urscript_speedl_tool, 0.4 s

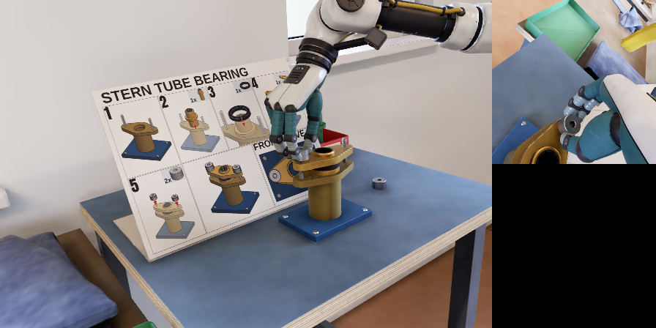R 70 236 689, 0 100 -1, -75 -1 -66, 19, tips 14 30 124, 24 64 125, 5 64 124, -10 43 56, -22 42 51. Base. Camera 383, -3 34 94, 100 9 0

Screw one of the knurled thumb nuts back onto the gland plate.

speedl(in_tool([0.002, -0.002, 0.000, 0.00, 0.00, 0.75]), a=5)
rq_move(242)
set_thumb([0.000, 0.000, 0.000])
set_index([0.000, 0.000, 0.000])
set_middle([0.000, 0.000, 0.000])
set_ring([0.000, 0.000, 0.000])
set_little([0.000, 0.000, 0.000])
set_base([0.000, 0.000, 0.000])
